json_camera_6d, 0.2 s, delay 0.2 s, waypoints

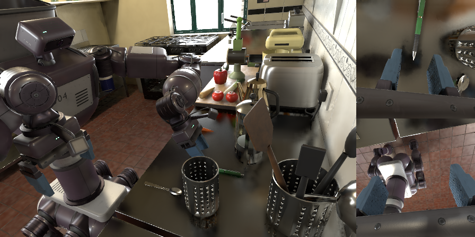R -228 104 421, 10 86 49, -41 49 -77, 94. L 70 103 659, 54 81 25, -39 49 -78, 40. Camera 493, -10 -86 -49
{"right": {"position": [-0.228, 0.104, 0.421], "rotation": [0.907, 0.124, -0.402, -0.409, 0.490, -0.770], "gripper": 0.094}, "left": {"position": [0.070, 0.103, 0.659], "rotation": [0.750, -0.322, -0.578, -0.388, 0.493, -0.779], "gripper": 0.040}}

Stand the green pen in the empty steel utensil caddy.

{"right": {"position": [-0.228, 0.104, 0.421], "rotation": [0.907, 0.124, -0.403, -0.409, 0.490, -0.770], "gripper": 0.094}, "left": {"position": [0.073, 0.108, 0.662], "rotation": [0.747, -0.327, -0.578, -0.387, 0.493, -0.779], "gripper": 0.040}}
